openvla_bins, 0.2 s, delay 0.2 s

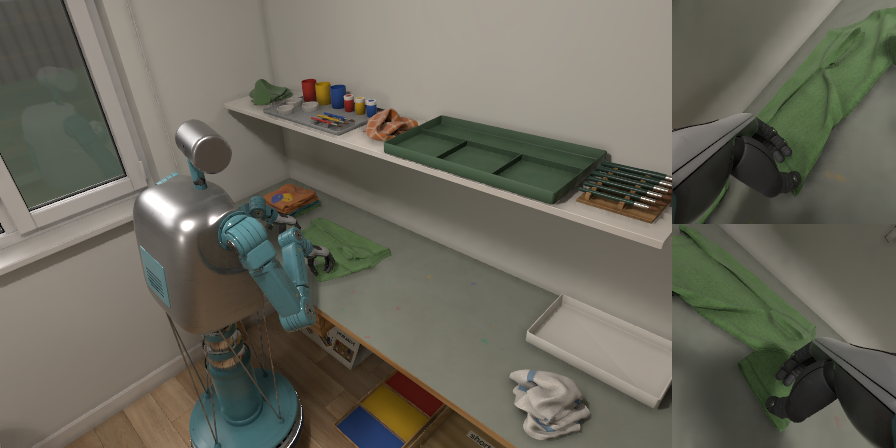R -56 177 1733, 9 85 52, 86 -33 39, 27, tips 15 26 124, 21 68 125, 4 69 125. L -190 63 1940, 12 83 54, -84 37 -40, 25, tips 15 -28 124, 21 -67 125, 4 -68 125. Base. Camera 1875, -9 -85 -52

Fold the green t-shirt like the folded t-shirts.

128 128 128 128 128 128 74 128 128 128 128 128 128 128 128 128 128 128 128 128 128 128 75 128 128 129 128 128 128 128 128 128 128 128 128
